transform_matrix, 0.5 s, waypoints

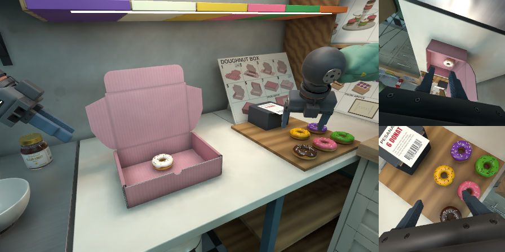R 550 -423 90, 27 -32 -91, -76 -65 1, 91. L 705 197 184, -14 -63 -76, 99 -10 -10, 33. Base. Camera 246 169 354, 78 -47 -40, -53 -85 -4
right matrix: 0.591 -0.761 0.268 0.550 -0.689 -0.649 -0.323 -0.423 0.420 0.006 -0.908 0.090; gripper: 0.091
left matrix: 0.014 0.989 -0.144 0.705 0.769 -0.102 -0.631 0.197 -0.639 -0.102 -0.762 0.184; gripper: 0.033
base: 0.000 0.000 0.000

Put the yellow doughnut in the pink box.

right matrix: 0.566 -0.779 0.271 0.579 -0.703 -0.627 -0.336 -0.482 0.431 0.000 -0.902 0.062; gripper: 0.088
left matrix: 0.013 0.989 -0.144 0.705 0.769 -0.102 -0.631 0.197 -0.639 -0.103 -0.762 0.184
